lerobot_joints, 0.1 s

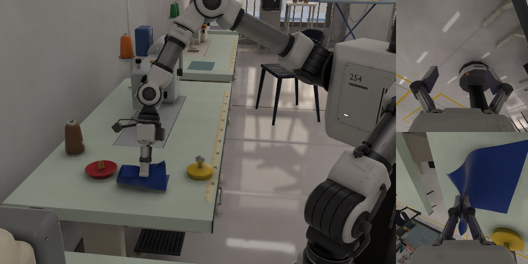R joints 130 31 94 13 -22 8, 614 -383 64, 31 30 -90, -66 -61 -44, 1. L joints 120 0 68 0 -52 0, 680 248 97, 0 0 -100, 0 -100 0, 96. Torso joints 589. Camera 1109 481 635, -57 -71 -41, -79 62 1
{"right_j1.pos": 129.6, "right_j2.pos": 31.3, "right_j3.pos": 94.4, "right_j4.pos": 13.3, "right_j5.pos": -22.0, "right_j6.pos": 8.3, "right_grip.pos": 1, "left_j1.pos": 120.5, "left_j2.pos": 0.0, "left_j3.pos": 68.1, "left_j4.pos": 0.0, "left_j5.pos": -52.2, "left_j6.pos": 0.0, "left_grip.pos": 100, "t1.pos": 588.9}

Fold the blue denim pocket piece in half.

{"right_j1.pos": 129.8, "right_j2.pos": 34.9, "right_j3.pos": 95.0, "right_j4.pos": 20.0, "right_j5.pos": -21.9, "right_j6.pos": -1.9, "right_grip.pos": 0, "left_j1.pos": 120.4, "left_j2.pos": 0.0, "left_j3.pos": 68.0, "left_j4.pos": 0.0, "left_j5.pos": -52.2, "left_j6.pos": 0.0, "left_grip.pos": 100, "t1.pos": 588.8}
